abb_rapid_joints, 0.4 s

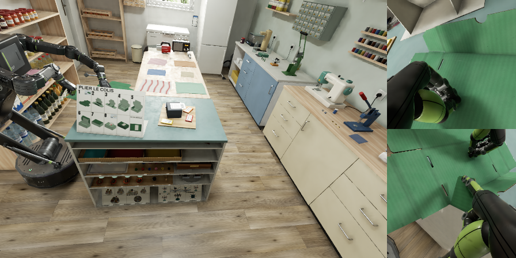R joints 82 29 -96 122 -123 83 -95, 376 -41 918, -25 -4 -97, 95 17 -26, 92, tips 15 -12 123, 35 148 90, 6 40 64, -10 38 59, -21 37 54. L joints 76 18 -90 58 101 -45 -33, 605 25 877, 1 -1 -100, -44 90 -1, 0, tips 13 -46 122, 21 -49 125, 5 -50 125, -13 -51 121, -27 -53 109. Torso joints 444. Base. Camera 1001 -1382 1701, 21 75 -63, 98 -17 12
T_ROB_R: MoveAbsJ [81.8,29.4,-95.6,121.5,-123.4,83.1,-94.9], vmax, fine, tool0;
T_ROB_R: g_MoveTo 91.5;
T_ROB_R: Set_thumb [15.0,-12.3,123.0];
T_ROB_R: Set_index [35.4,148.0,89.9];
T_ROB_R: Set_middle [5.6,40.4,64.3];
T_ROB_R: Set_ring [-10.0,37.8,58.7];
T_ROB_R: Set_little [-21.1,37.5,54.4];
T_ROB_L: MoveAbsJ [76.3,18.2,-90.5,57.7,101.4,-45.3,-33.3], vmax, fine, tool0;
T_ROB_L: g_MoveTo 0.0;
T_ROB_L: Set_thumb [13.3,-46.4,122.1];
T_ROB_L: Set_index [21.0,-49.5,125.1];
T_ROB_L: Set_middle [4.8,-49.5,124.8];
T_ROB_L: Set_ring [-12.9,-51.3,121.2];
T_ROB_L: Set_little [-27.2,-53.0,109.4];
Set_torso [444.2];
Set_base [0.0,0.0,0.0];

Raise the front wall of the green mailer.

T_ROB_R: MoveAbsJ [81.8,29.3,-95.6,121.3,-123.3,83.1,-95.0], vmax, fine, tool0;
T_ROB_R: g_MoveTo 88.2;
T_ROB_R: Set_thumb [14.9,-11.9,123.1];
T_ROB_R: Set_index [21.3,140.9,99.7];
T_ROB_R: Set_middle [5.6,40.5,64.3];
T_ROB_R: Set_ring [-10.2,37.8,58.8];
T_ROB_R: Set_little [-20.6,37.6,54.3];
T_ROB_L: MoveAbsJ [75.7,17.9,-90.9,57.0,101.0,-45.0,-33.6], vmax, fine, tool0;
T_ROB_L: g_MoveTo 0.5;
T_ROB_L: Set_thumb [19.3,-72.3,107.9];
T_ROB_L: Set_index [19.2,-32.8,116.9];
T_ROB_L: Set_middle [4.9,-41.6,120.8];
T_ROB_L: Set_ring [-12.9,-51.6,121.6];
T_ROB_L: Set_little [-27.9,-53.4,109.3];
